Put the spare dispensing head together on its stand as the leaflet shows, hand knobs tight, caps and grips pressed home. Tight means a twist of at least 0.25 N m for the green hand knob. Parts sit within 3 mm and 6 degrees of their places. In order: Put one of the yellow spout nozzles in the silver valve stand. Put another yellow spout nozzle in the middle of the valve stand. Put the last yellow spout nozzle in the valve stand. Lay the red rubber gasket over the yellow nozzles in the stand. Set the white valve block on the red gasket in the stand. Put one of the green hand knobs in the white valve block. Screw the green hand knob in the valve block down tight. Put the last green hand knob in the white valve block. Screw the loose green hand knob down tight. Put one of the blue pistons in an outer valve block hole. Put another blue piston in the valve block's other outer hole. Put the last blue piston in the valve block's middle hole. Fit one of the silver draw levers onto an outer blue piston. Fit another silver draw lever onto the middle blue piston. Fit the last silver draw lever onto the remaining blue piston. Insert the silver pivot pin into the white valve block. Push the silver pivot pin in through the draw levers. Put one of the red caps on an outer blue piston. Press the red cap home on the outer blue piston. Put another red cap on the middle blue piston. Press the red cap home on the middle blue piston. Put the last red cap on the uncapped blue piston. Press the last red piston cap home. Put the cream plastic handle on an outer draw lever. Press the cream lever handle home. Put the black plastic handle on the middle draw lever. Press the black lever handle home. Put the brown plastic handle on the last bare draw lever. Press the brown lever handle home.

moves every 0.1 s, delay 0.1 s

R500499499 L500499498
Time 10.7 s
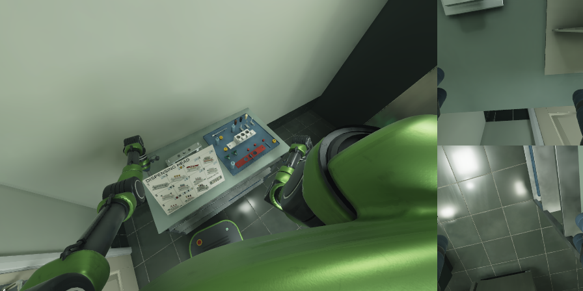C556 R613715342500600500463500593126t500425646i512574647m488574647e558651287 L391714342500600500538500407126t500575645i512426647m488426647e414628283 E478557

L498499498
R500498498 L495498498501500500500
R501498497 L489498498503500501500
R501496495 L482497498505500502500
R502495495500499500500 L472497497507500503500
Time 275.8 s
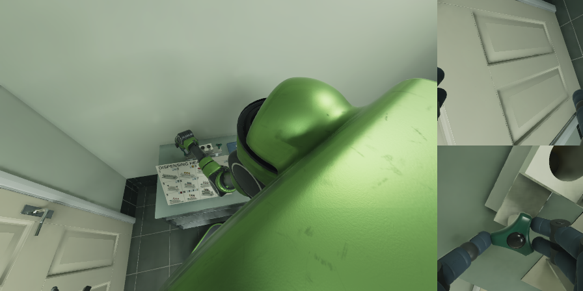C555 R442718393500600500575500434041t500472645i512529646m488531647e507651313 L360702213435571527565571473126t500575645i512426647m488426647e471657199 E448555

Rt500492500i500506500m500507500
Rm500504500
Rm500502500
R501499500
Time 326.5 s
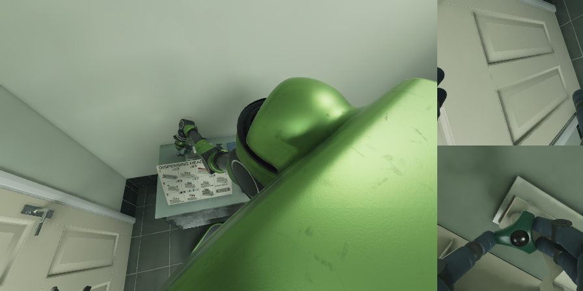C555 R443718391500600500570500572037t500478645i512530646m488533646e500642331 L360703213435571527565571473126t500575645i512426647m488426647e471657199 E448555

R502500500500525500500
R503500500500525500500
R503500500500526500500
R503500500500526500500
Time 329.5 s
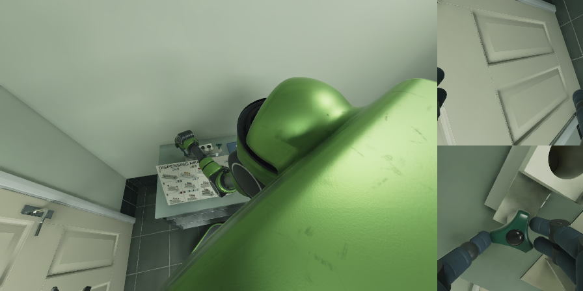C555 R443718392500600500575500434042t500471646i512529647m488532646e508652312 L360702212435571527565571473126t500575645i512426647m488426647e471657199 E448555

R501500498500500500500t500492499i500506500m500506500
Rt500491499m500502500
R501499499m500499500
Rt500498500
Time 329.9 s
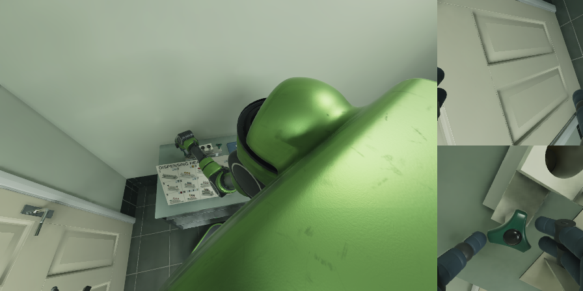C555 R442718392500600500575500434055t500463645i512534646m488537646e508652312 L360703213435571527565571473126t500575645i512426647m488426647e471657199 E448555

Rm500499500
R501495499
R502491499t500501500
R501487499
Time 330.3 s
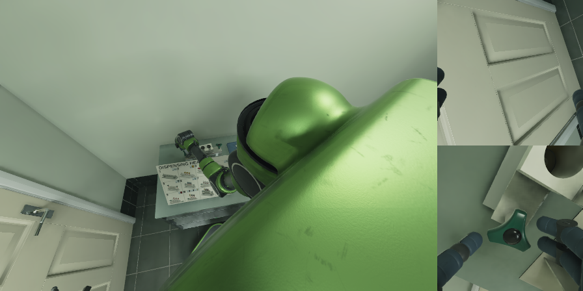C555 R443717392500600500575500434056t500463645i512535646m488536646e508652312 L360703213435571527565571473126t500575645i512426647m488426647e471657199 E448555

R501486499500499500500
R501488499500494500500
R501490499500487500500
R501494499500481500500
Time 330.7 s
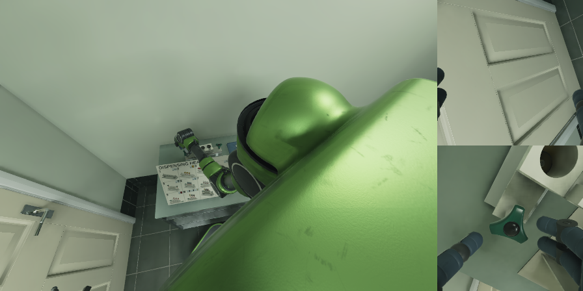C555 R443713392500600500579500438055t500463645i512535646m488536646e508652312 L360703213435571527565571473126t500575645i512426647m488426647e471657199 E448555

R500496500500478500500
R500498499500477500500
R500499499500476500500
R500500499500476500500
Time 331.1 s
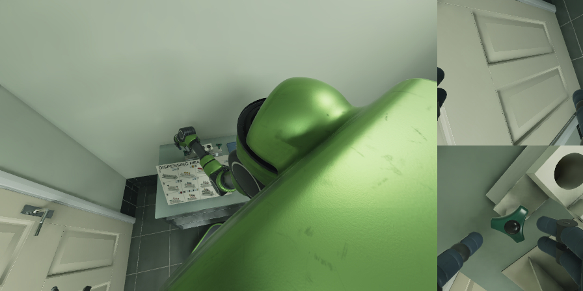C555 R443713392500600500592500460055t500463645i512535646m488536646e508651314 L360703213435571527565571473126t500575645i512426647m488426647e471657199 E448555

R500500499500476500500
R500499498500476500500
R501499497500476500500
R501499497499476500500
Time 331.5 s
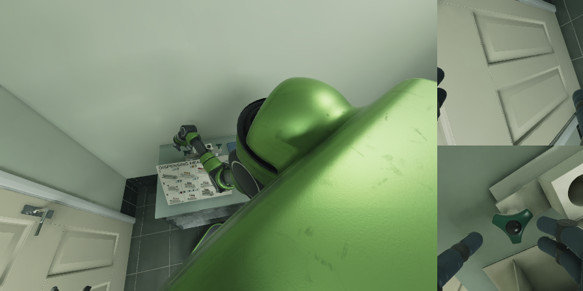C555 R442713392500600501599500486055t500463645i512535646m488536646e507650317 L360703213435571527565571473126t500575645i512426647m488426647e471657199 E448555

R501499498499476501500
R501499499499476501500
R502499498500476501500
R501499498500476500500
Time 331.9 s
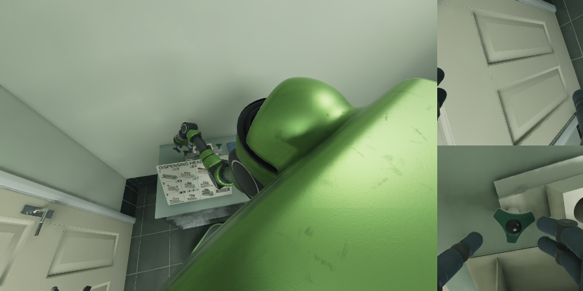C555 R443713391500600500599500514055t500463645i512535646m488536646e506648321 L360703213435571527565571473126t500575645i512426647m488426647e471657199 E448555

R501498498500476500500
R501499498500476500500
R501499498500476500500
R501499498500476500500
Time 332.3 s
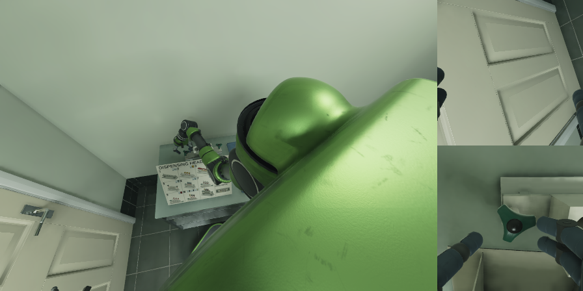C555 R443713391500600500592500540055t500463645i512535646m488536646e504646324 L360703213435571527565571473126t500575645i512426647m488426647e471657199 E448555

R501499499500476500500
R501499499500476500500
R501499499499476500500
R501499498499476500500
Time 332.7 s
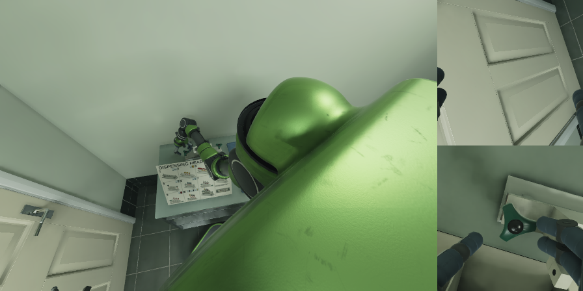C555 R443713391500600500577500563055t500463645i512535646m488536646e501644329 L360703213435571527565571473126t500575645i512426647m488426647e471657199 E448555

R501499498500476500500
R501499498500475500500
R502498498500475500500
R502498498500476500500
